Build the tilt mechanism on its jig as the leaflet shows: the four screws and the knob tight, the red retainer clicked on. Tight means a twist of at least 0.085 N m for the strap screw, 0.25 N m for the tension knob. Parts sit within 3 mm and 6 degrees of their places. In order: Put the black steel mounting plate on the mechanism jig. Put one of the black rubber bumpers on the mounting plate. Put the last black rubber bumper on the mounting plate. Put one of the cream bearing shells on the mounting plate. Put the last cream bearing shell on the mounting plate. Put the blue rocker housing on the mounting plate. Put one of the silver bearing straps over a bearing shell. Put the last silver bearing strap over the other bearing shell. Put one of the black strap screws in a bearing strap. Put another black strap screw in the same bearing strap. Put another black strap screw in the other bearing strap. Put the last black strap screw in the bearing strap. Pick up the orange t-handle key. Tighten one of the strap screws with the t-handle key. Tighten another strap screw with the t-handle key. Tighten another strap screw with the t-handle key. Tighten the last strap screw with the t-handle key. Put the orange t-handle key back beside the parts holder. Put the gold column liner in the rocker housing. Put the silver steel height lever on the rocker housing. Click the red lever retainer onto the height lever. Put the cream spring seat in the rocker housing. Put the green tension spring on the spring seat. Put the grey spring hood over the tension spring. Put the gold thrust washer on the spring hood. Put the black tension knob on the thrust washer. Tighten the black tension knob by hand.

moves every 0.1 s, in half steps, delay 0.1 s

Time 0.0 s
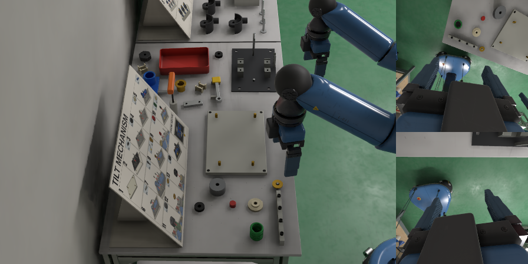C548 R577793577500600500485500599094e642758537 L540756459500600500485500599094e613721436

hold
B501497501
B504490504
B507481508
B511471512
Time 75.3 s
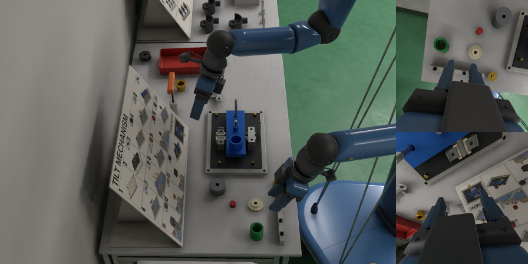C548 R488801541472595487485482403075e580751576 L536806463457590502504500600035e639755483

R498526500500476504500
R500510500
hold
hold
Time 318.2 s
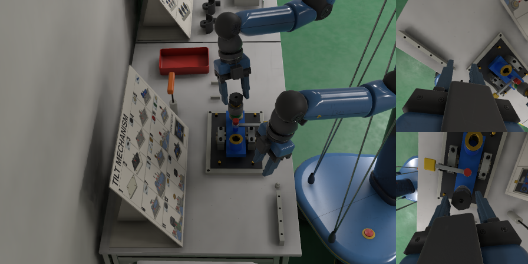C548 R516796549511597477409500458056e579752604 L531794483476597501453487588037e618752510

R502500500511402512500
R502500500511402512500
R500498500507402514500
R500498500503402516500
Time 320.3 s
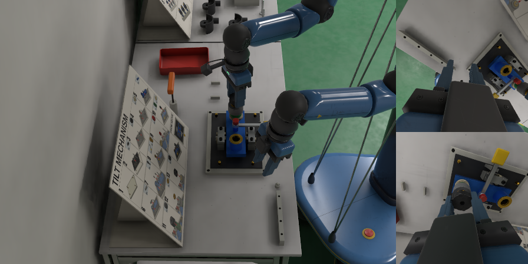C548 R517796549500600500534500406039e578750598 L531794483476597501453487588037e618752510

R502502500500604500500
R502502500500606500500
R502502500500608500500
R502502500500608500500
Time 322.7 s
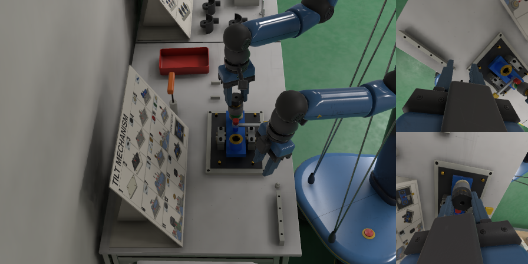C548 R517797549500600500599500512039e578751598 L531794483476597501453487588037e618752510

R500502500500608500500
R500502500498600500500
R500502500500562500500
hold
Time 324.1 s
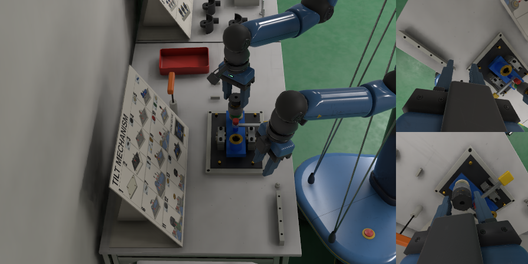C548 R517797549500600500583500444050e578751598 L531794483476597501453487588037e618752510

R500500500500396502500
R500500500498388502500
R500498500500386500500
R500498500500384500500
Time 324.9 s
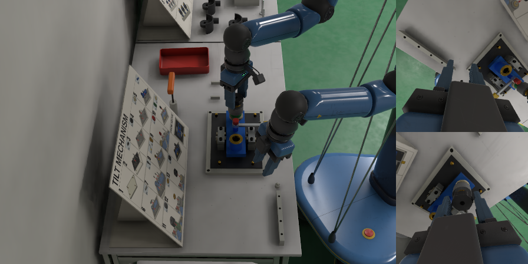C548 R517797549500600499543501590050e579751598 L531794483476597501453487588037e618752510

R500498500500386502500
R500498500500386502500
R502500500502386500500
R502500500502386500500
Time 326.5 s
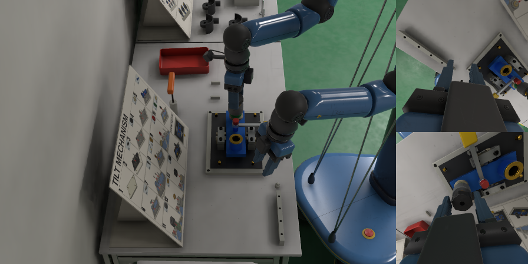C548 R517797549500600500480500402050e578751598 L531794483476597501453487588037e618752510

R500500500
hold
hold
hold
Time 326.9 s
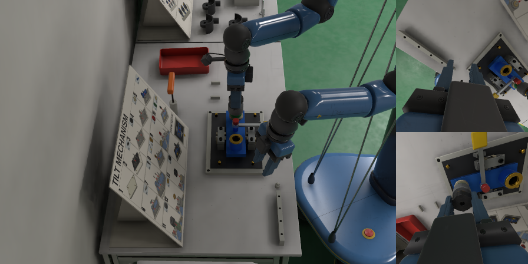C548 R517797549500600500490500401039e578751598 L531794483476597501453487588037e618752510

R500498500500526500500
R500498500500574500500
R500498500500604500500
R500498500500612500500
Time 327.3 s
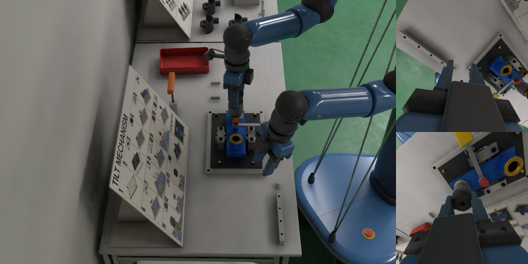C548 R517797549500600500445500416038e579751598 L531794483476597501453487588037e618752510

R500500500500614500500
R500500500500616500500
R502498500500614498500
R502498500498614498500
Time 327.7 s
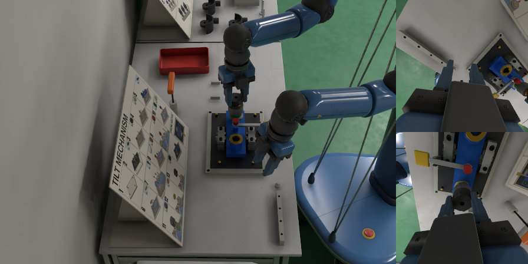C548 R517797549500600500402500478038e579751598 L531794483476597501453487588037e618752510

R502498500498616500500
R502498500500616500500
R502498500498614498500
R502498500498614500500
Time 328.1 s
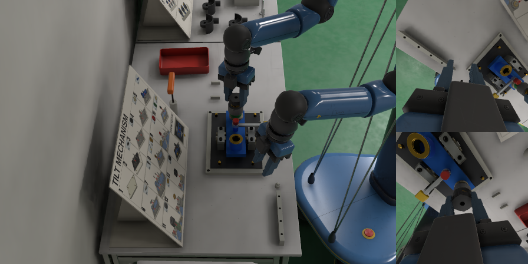C548 R516797549500600500428500570038e579751598 L531794483476597501453487588037e618752510

R502498500498614500500
R502498500498614500500
R502498500498614500500
R502498500498616500500
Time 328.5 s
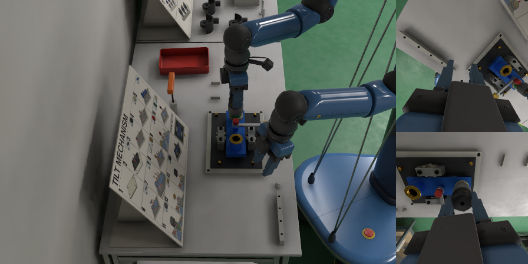C548 R516797549499600500508500600038e579751598 L531794483476597501453487588037e618752510

R502498500498616500500
R502498500498614500500
R502498498498614500500
R502498498498614500500
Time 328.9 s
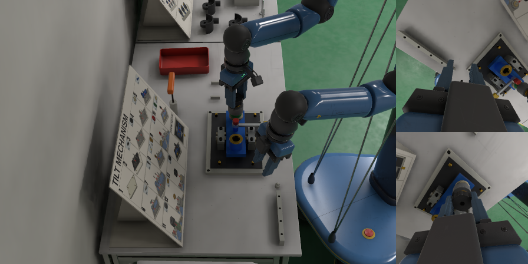C548 R516797549500600500582500557038e578751598 L531794483476597501453487588037e618752510

R502500498498614500500
R500500500498614500500
R500500500498616500500
R500500500498616502500
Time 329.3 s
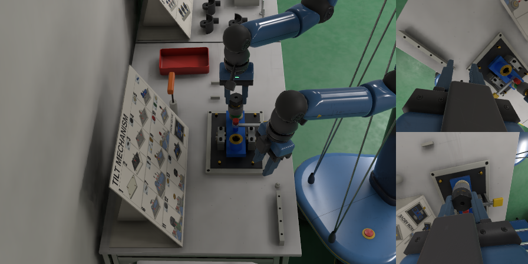C548 R517797549500600500599500484038e578750598 L531794483476597501453487588037e618752510

R500498500498588502500
R500498500500540502500
R500498500500510502500
hold
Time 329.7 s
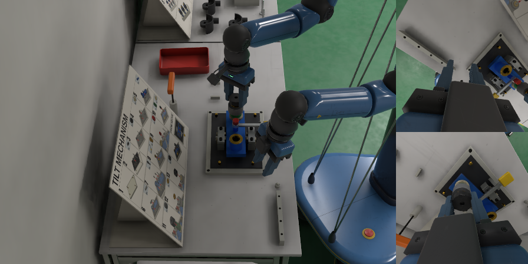C548 R517797549500600500578500437038e578751598 L531794483476597501453487588037e618752510

hold
R500498500500500502514
R500498500500500502512
hold
hold
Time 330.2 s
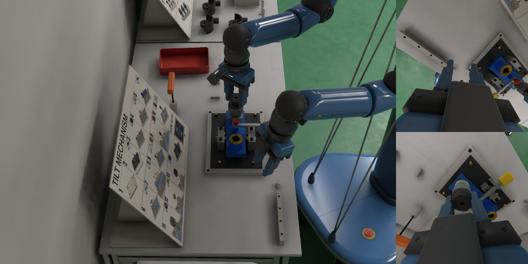C548 R517797549500600500578500437045e578751598 L531794483476597501453487588037e618752510

hold
hold
R500500500500474500500
R500500500500426500500
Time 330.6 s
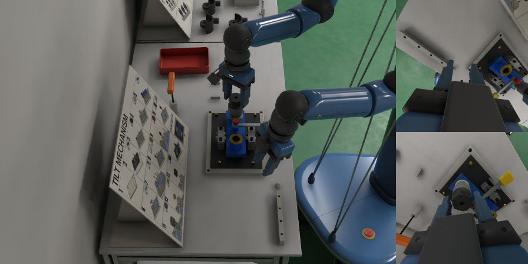C548 R517797549500600500580500440050e579751598 L531794483476597501453487588037e618752510

R500500500500396500500
R500500500500388500500
R502500500500386500500
R500498500500386500500
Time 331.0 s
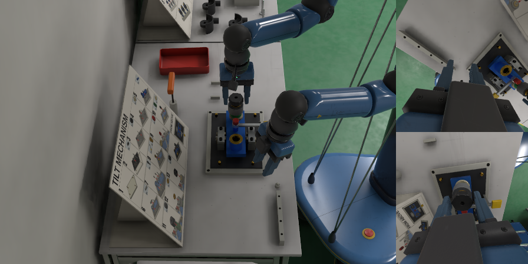C548 R517797549500600500599500513050e579751598 L531794483476597501453487588037e618752510

R500498500500386500500
R500500500500386500500
R502500500500386500500
R500500500500386500500
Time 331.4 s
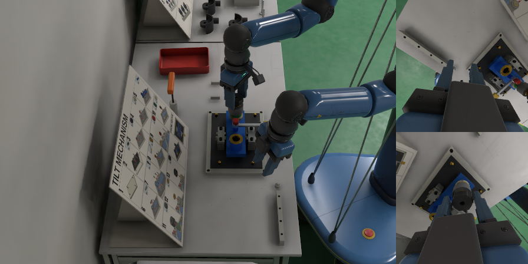C548 R517797549500600500544500590050e579751598 L531794483476597501453487588037e618752510

R500500500500384500500
R500498500500386500500
R502498500500386500500
R500500500500386502500
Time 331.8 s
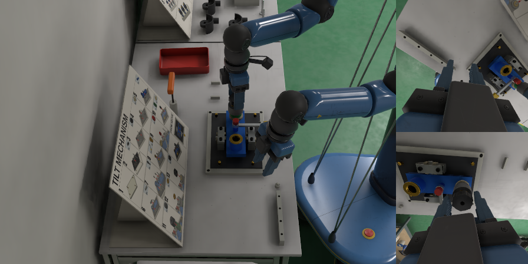C548 R517797549500600499458501591050e578751598 L531794483476597501453487588037e618752510

R500500500500386502500
R500498500500386500500
R500498500500384500500
R500500502500384500500
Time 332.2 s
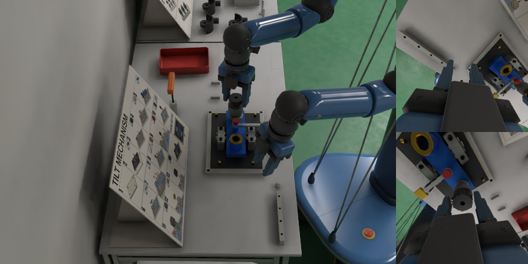C548 R517797549500600499403500525050e578751598 L531794483476597501453487588037e618752510

R502500502500386502500
R502500500500386502500
R500500500502386500500
R500498500502386500500
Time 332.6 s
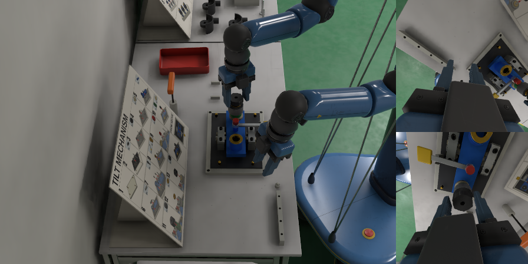C548 R517797549500600500419500441050e578751598 L531794483476597501453487588037e618752510

R500498500500386500500
R500500500500386500500
R500500500500412502479
R500500500500458502500
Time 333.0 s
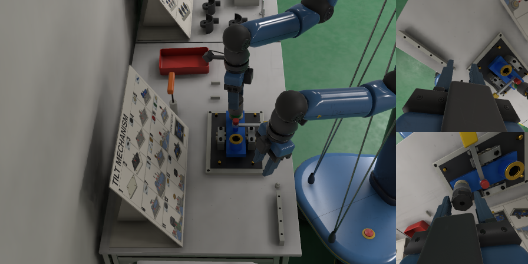C548 R517797549500600500485500401050e578751598 L531794483476597501453487588037e618752510

R502500500500490500500
hold
hold
hold
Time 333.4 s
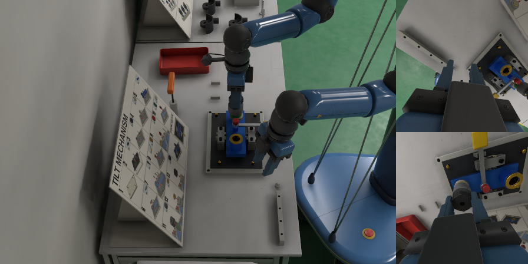C548 R517797549500600500490500400038e579751598 L531794483476597501453487588037e618752510

R500498500500526500500
R500498500500574500500
R500498500498606500500
R500498500498614500500
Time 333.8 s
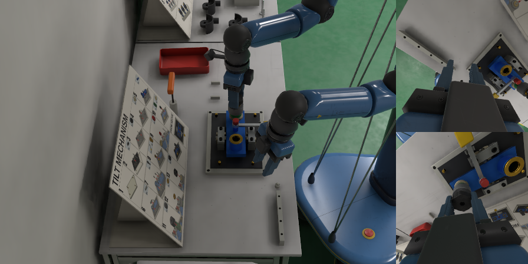C548 R517797549500600500445500417038e579751598 L531794483476597501453487588037e618752510

R500498500498614500500
R500498500498614500500
R500500500498614500500
R502500500498614500500
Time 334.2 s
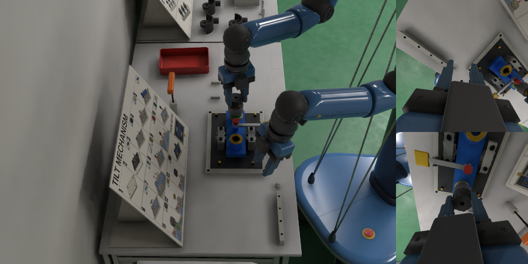C548 R517797549500600500401500489038e578751598 L531794483476597501453487588037e618752510

R502500500498614500500
R502500500498614500500
R502500500498616500500
R502500500498616500500
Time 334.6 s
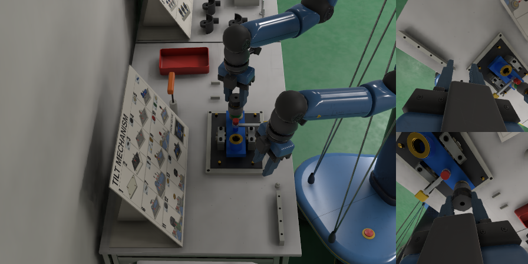C548 R516797549500600500428500570038e578751598 L531794483476597501453487588037e618752510

R502500500498614500500
R502500500498614500500
R502500500500614500500
R502500500500614500500
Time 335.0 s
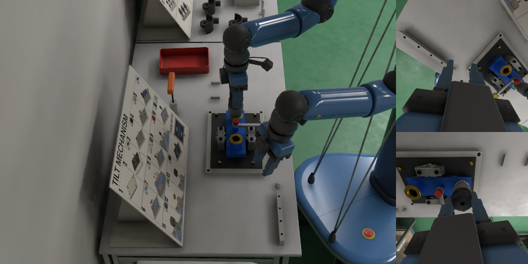C548 R516797549500600500508500600038e578751598 L531794483476597501453487588037e618752510

R502500500500616500500
R502498500500614500500
R502498500500614500500
R502498498500614500500
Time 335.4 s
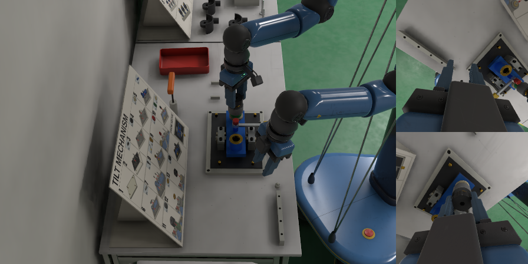C548 R516797549500600500582500557038e579751598 L531794483476597501453487588037e618752510

R502498498500614500500
R502498498500614500500
R500500498500616500500
R500500498500616500500
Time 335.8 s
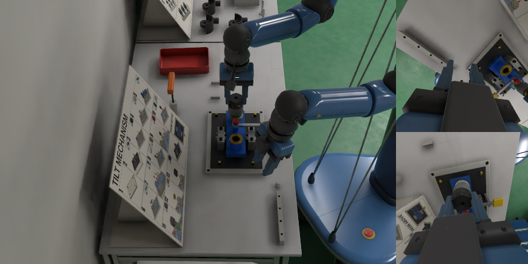C548 R517797549500600500596500473038e579751598 L531794483476597501453487588037e618752510

R500498500500588500500
R500498500500540500500
R500498498500510500500
hold
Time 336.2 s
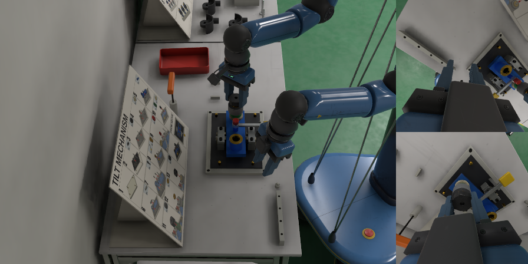C548 R517797549500600500578500438038e579751598 L531794483476597501453487588037e619752510

hold
R500498498500500500514
R500498500500500500512
hold
hold
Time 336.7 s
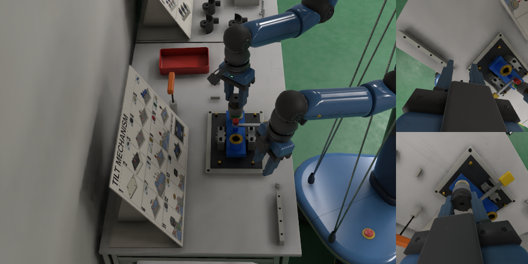C548 R517797549500600500578500437038e579751598 L531794483476597501453487588037e618752510

hold
hold
R500500500500474500500
R500500500500426500500
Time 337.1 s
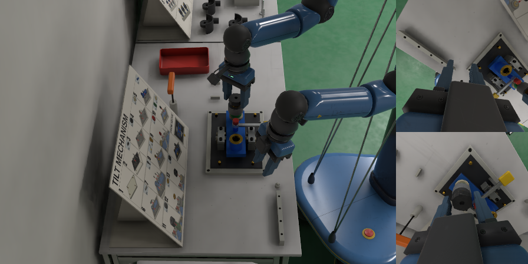C548 R517797549500600500580500440050e578751598 L531794483476597501453487588037e618752510

R500500500500396500500
R502500500500386500500
R502500500500386500500
R500500500500386500500
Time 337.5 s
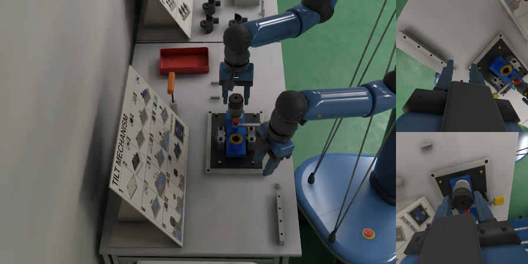C548 R517797549500600500600500502050e579751598 L531794483476597501453487588037e618752510

R500500500500386500500
R500498500500384500500
R500498500500386500500
R500500500500386500500
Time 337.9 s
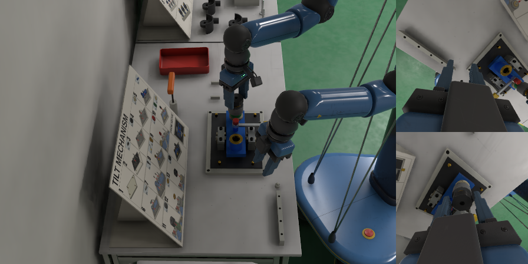C548 R517797549500600500553500585050e579751598 L531794483476597501453487588037e618752510

R500500500500386500500
R502500500500386500500
R502498500500386502500
R500498500500386502500
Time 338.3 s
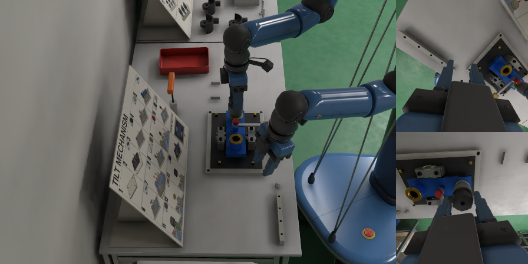C548 R517797549500600499468501595050e579751598 L531794483476597501453487588037e618752510

R500500500500386500500
R500500500500386500500
R500500502500384500500
R500500502500386500500
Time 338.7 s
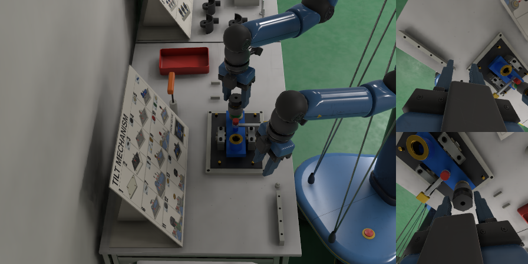C548 R517797549500600499411500546050e579751598 L531794483476597501453487588037e618752510

R500498500500386502500
R500498500500386502500
R502500500502386502500
R500500500502386500500
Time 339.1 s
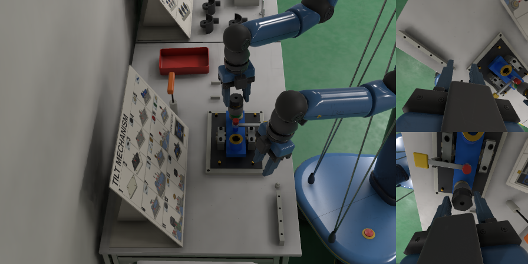C548 R517797549500600499413500451050e579751598 L531794483476597501453487588037e618752510

R500500500500386500500
R500498500500386500500
R502500502500410500479
R500500500500458500500
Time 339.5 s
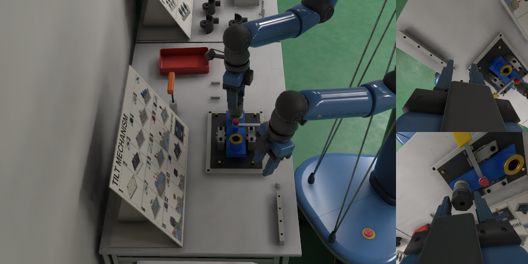C548 R517797549500600500480500402050e578751598 L531794483476597501453487588037e618752510

hold
hold
hold
hold
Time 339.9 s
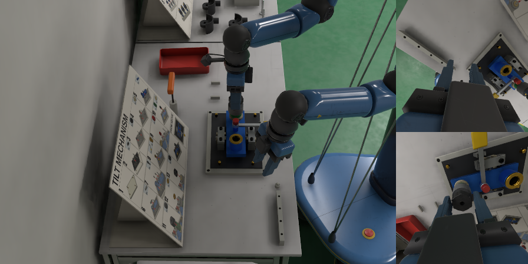C548 R517797549500600500490500401040e578751598 L531794483476597501453487588037e618752510

hold
hold
R502500500500526500500
R502500500500572500500
R502500500500604500500
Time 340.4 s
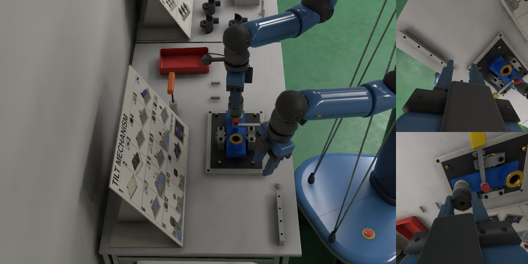C548 R517797549500600500474500403039e578751598 L531794483476597501453487588037e618752510

R502500500500614500500
R502500500500614500500
R502500500500614500500
R502500500500616500500
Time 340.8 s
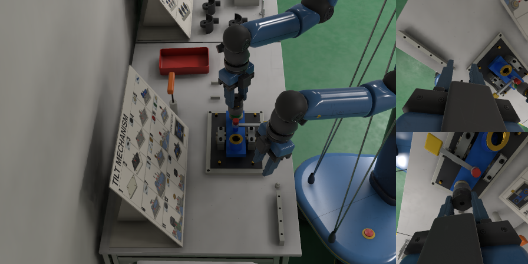C548 R517798549500600500410500457039e578751598 L531794483476597501453487588037e618752510

R502500500500614500500
R502500500498614500500
R502500500498614500500
R500500500500614500500
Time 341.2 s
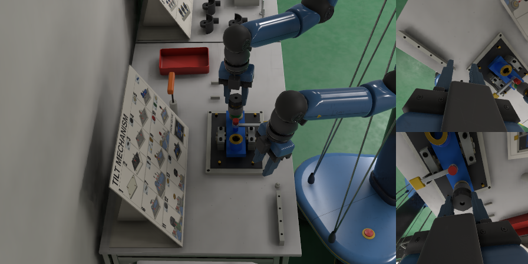C548 R517798549500600500409500542039e579751598 L531794483476597501453487588037e618752510

R500500500500616500500
R500500500500616500500
R500500500498614500500
R500500500498614500500
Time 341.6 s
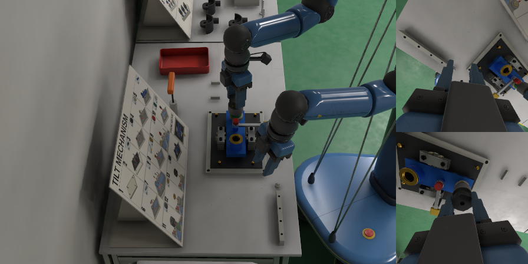C548 R517798549500600500465500594039e579751598 L531794483476597501453487588037e618752510

R500500500498614500500
R500500500498614500500
R500500500498614500500
R500500500498616500500
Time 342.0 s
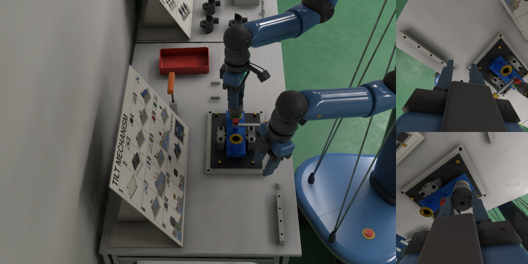C548 R517798549500600500559500581039e579751598 L531794483476597501453487588037e618752510

R500500500498616500500
R500500500498614500500
R500500500498614500500
R500500500498616500500
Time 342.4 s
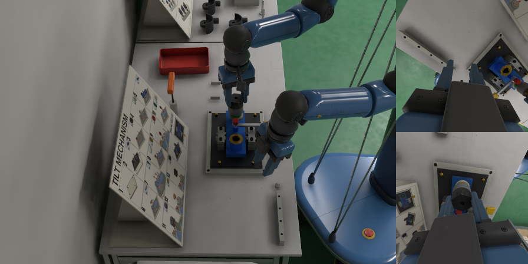C548 R517798549500600500599500517039e578751598 L531794483476597501453487588037e618752510

R500500500498614500500
R500500500500588500500
R500500500500542500500
hold
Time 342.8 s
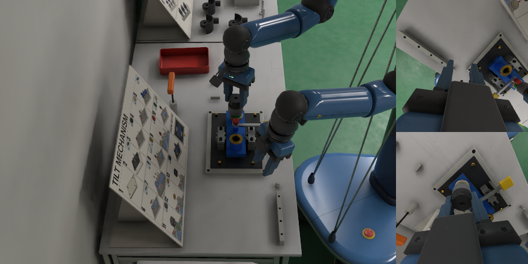C548 R517798549500600500579500439039e578751598 L531794483476597501453487588037e618752510

hold
R500500500500500500514
R500500500500500500511
hold
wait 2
